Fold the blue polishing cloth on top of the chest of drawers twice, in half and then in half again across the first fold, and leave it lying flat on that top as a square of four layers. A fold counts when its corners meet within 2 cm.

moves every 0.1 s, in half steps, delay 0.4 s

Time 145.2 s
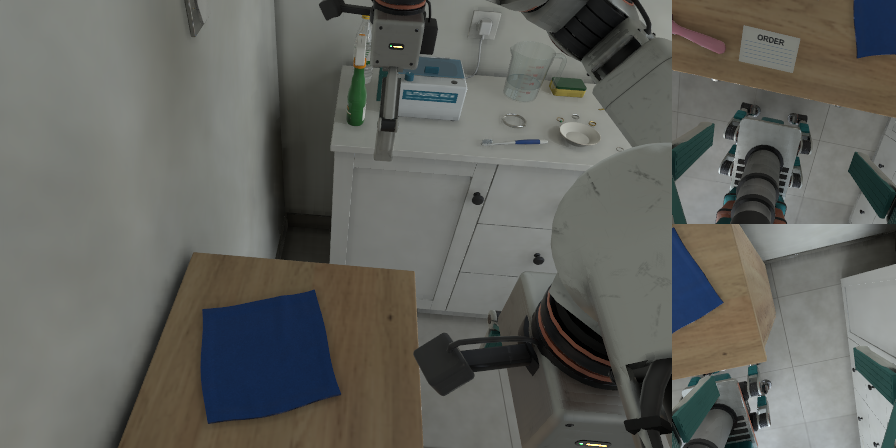C546 R517600403500600500508500600144e591566428 L535603289500600500507500600144e537551206

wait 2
R502500502
R505498508
R507494512500502502500
R509492517
R512490523502502504500
R514488529502502504500
R518488533500504504500
R523486537500504504500e535494512
R527488540500504504500e541494513
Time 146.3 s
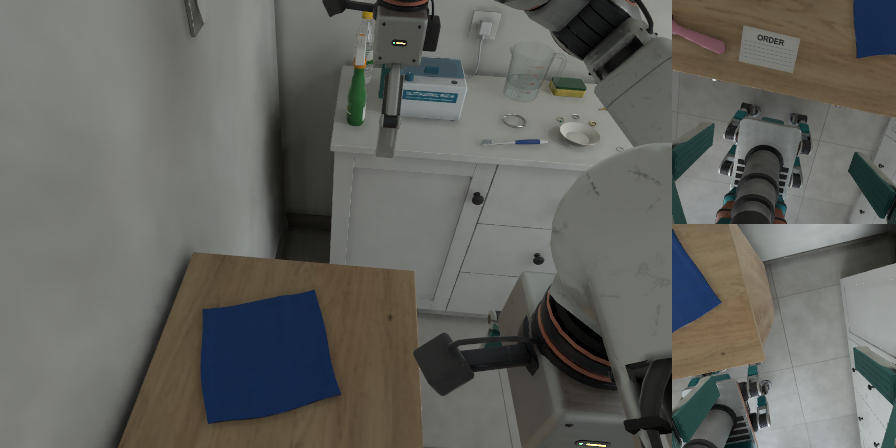C546 R518599405499600500508500600144e592566429 L535603289500600500507500600144e537551206

R529486544500504506500
R531488546500506506500
R535490548498506506500
R537492550498506506500e551506517
R539494549496504506500
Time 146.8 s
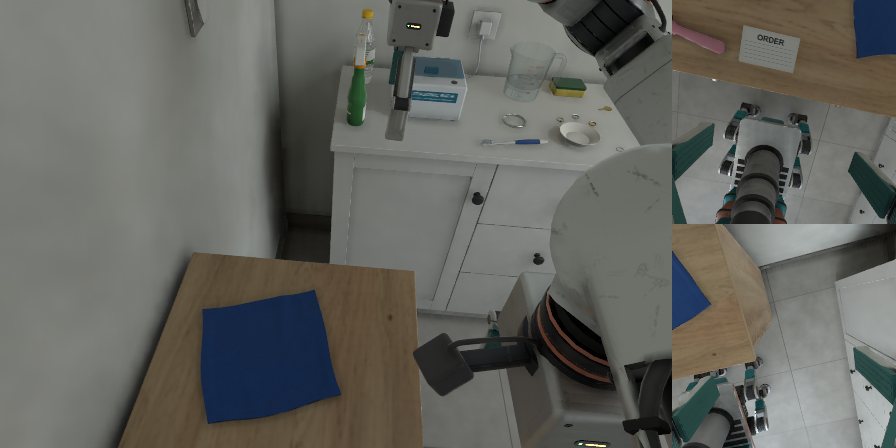C546 R522596412496600501511500599144e599566431 L535603289500600500507500600144e537552206

R539498549497504508500
R541504547495502508500e553526518
R541510545494502506500e553530516
R541512539492500507500e549532515
R539518535491500509500e547542515
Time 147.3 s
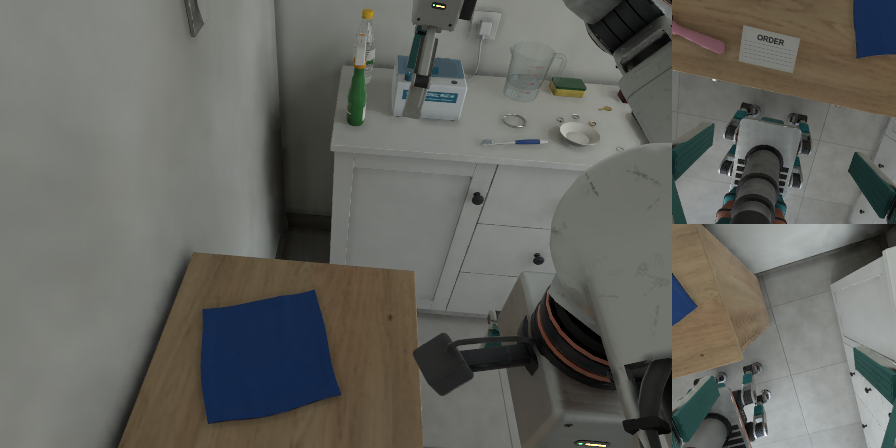C546 R530594422491600500515501599144e610568435 L535603289500600500507500600144e537551206

R534522530491498509500e543546513
R530530524489496509500e537556514
R523532516489494509500e533560510
R519536507487492509500
R510538499487488511500
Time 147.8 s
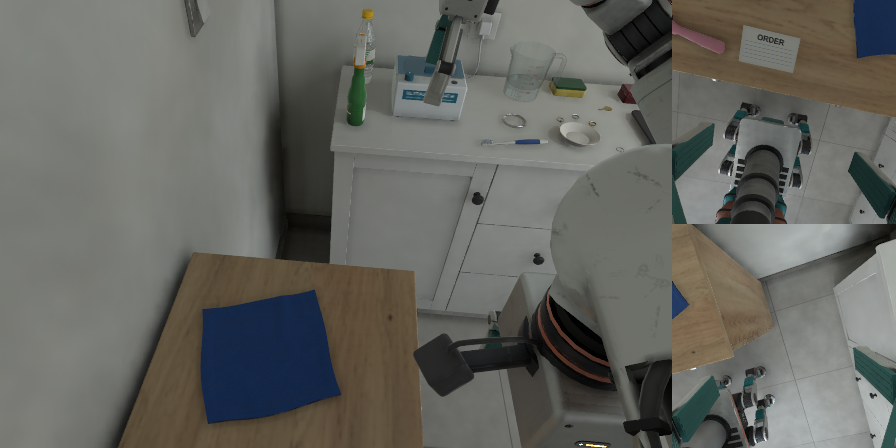C546 R539596432484599495515508599144e622575439 L535603289500600500507500600144e537552206

R501540490487486511500
R493540480485482513500e498572502 Le500500500
R486538469485480513500e486576499
R475536458485476515500e472578496
R464534446487474515500e461576493
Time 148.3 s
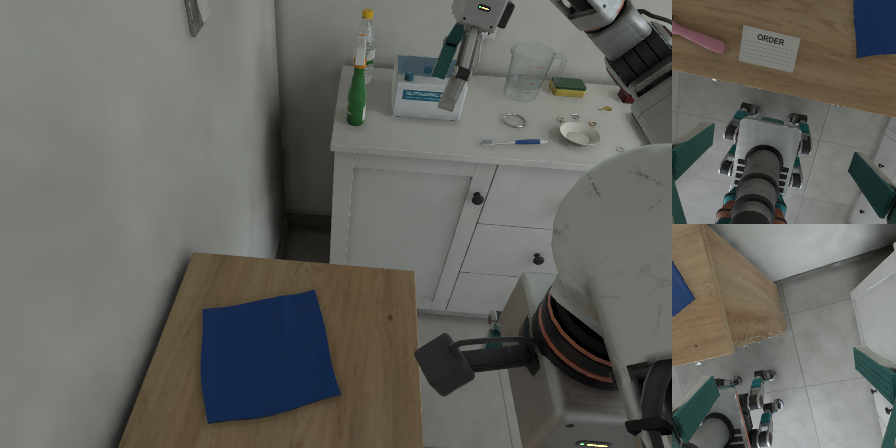C546 R544603435476596485509518598144e628589441 L535603289500600500507500600144e537552206

R458530439487474515500e453568489
R453526431487474513500e443564486
R447524425487474511500e435558482
R441526422488476507500e426550479
R434528418488480503500e420544475
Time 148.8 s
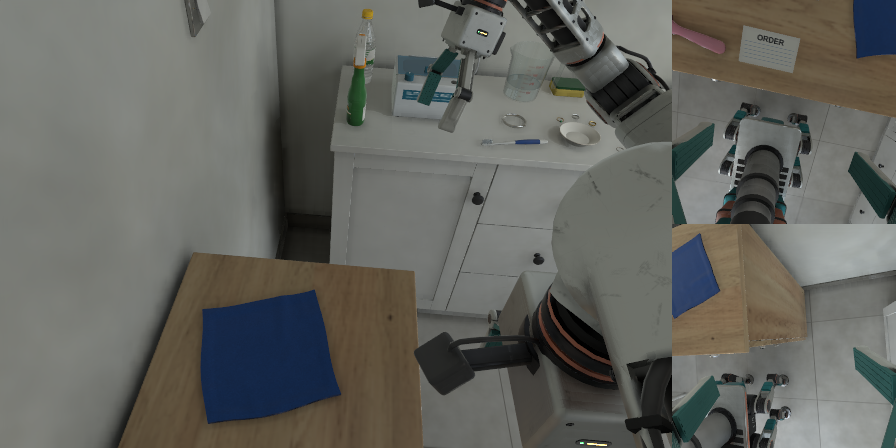C546 R541612428470591471492528596144e625605441 L535603289500600500507500600144e537551206

R430530415488484497500
R426534411489488493500
R424534409491490489500
R425534407495492486500
R429530407499492484500
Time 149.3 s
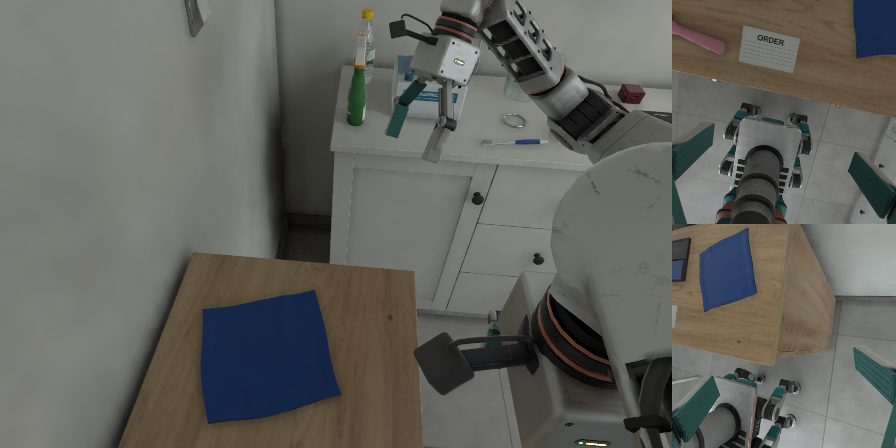C546 R529617412471586457472535589144e611617437 L535603289500600500507500600144e537551206

R435528406505494484500e411490456
R440522408509496485500e417482456
R444518412511496485500e421476455
R450514417513498487500e425470455
R453512425517498489500e431466455
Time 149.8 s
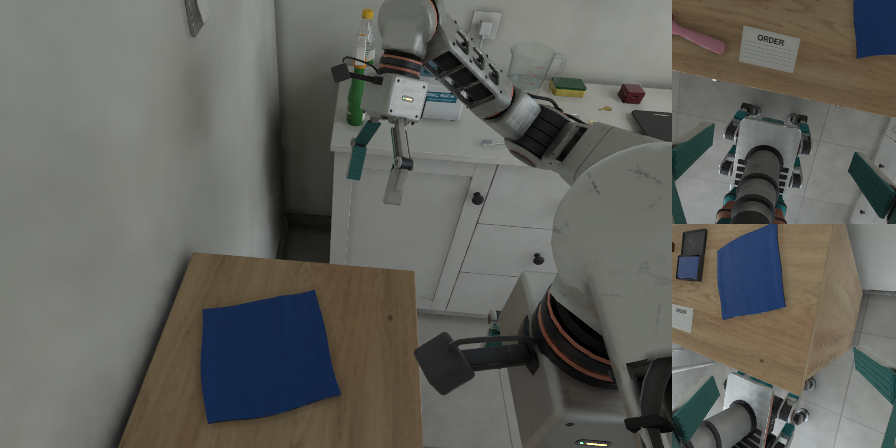C546 R512625392484585451468543585144e590620429 L535603289500600500507500600144e537551206

R457508433519500491500e437462454
R464504438522500493500e441458456
R466502446522502493500e447456458
R469502452524502494500e453456459
R471498460524502496500e459454461
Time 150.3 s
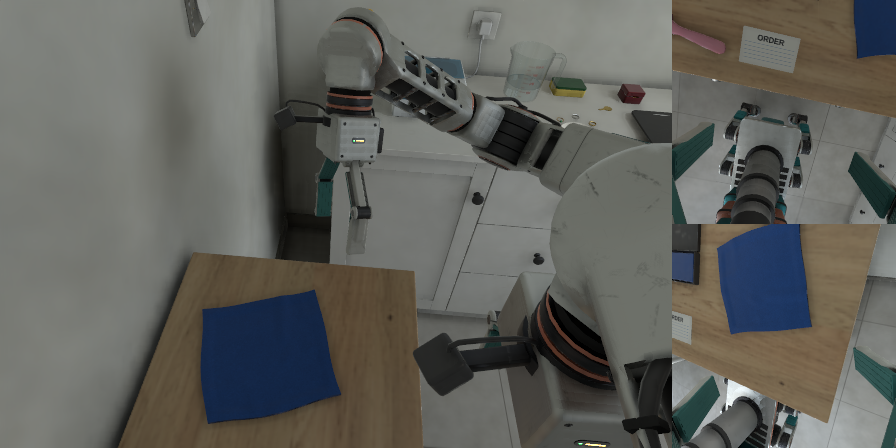C546 R500629373496591458470539587144e572614419 L535603289500600500507500600144e537552206

R474494466524502498500e465456462
R476492472522504500500e472460466
R478492477520504501500e474460468
R481492483520504501500e480464471
R483492487518504501500e482466473
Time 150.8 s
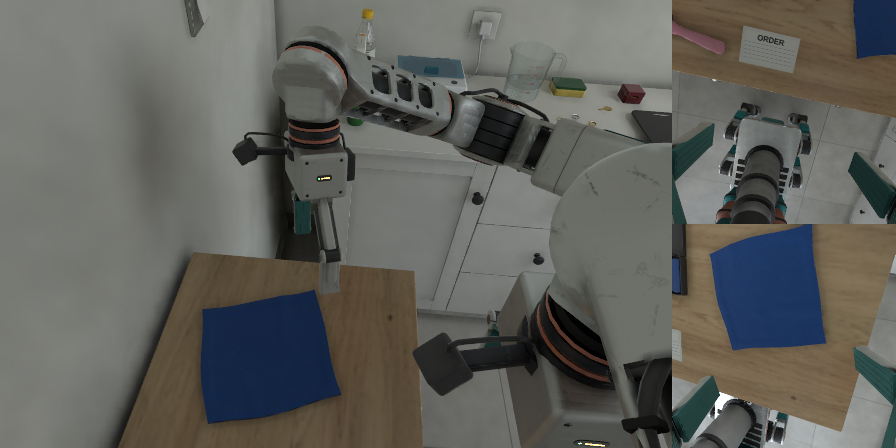C546 R492629361502597475473525593144e560604410 L535603289500600500507500600144e537552206

R485492489516504503500e484468477
R487492493514504503500
R490492495512502503500
R492492497510502501500
R494494498508502501500
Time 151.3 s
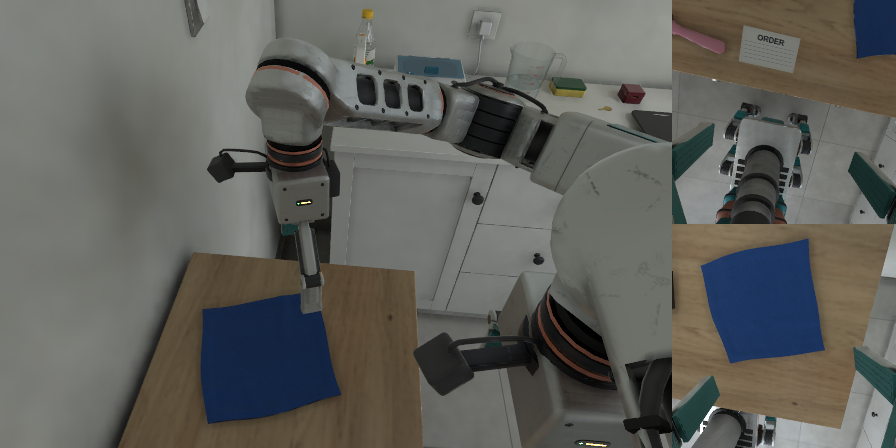C546 R487628357502599490476510596144e554595403 L535603289500600500507500600144e537551206

hold
hold
hold
R479520511498500500467e496500496
R457542523498500500460e495504492
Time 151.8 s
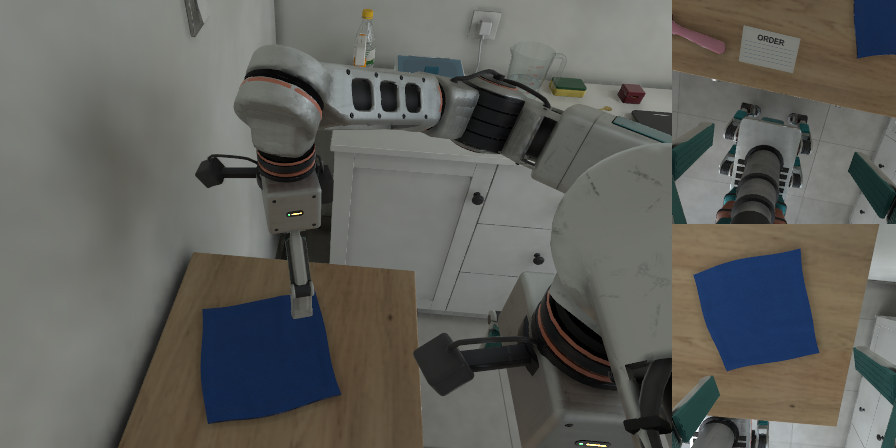C546 R485626355500600499478501597144e551590399 L535603289500600500507500600144e537551206

R444564532496500498460e491514487
R444570530496498498460
R452576527496498500460
R459580523496498500460
R469586518496500502500
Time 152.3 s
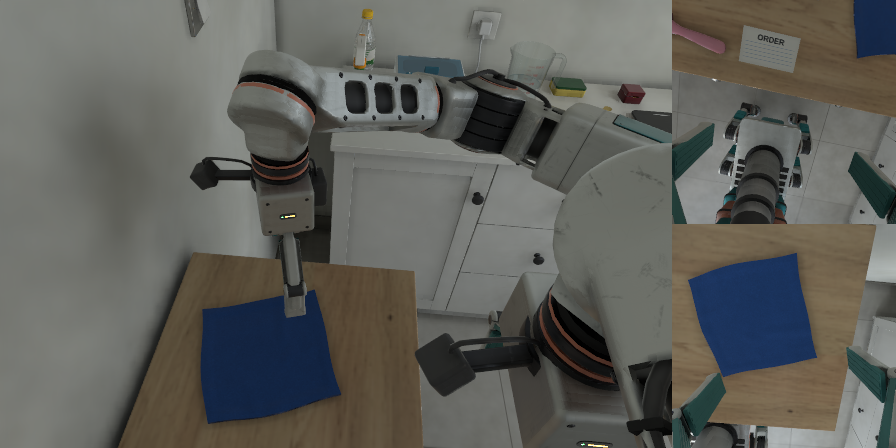C546 R482629357500600500478500598122e551590398 L535603289500600500507500600144e537552206

R477588514496500500500
R488572507
R494550502
R498528500
R500518502500500502500
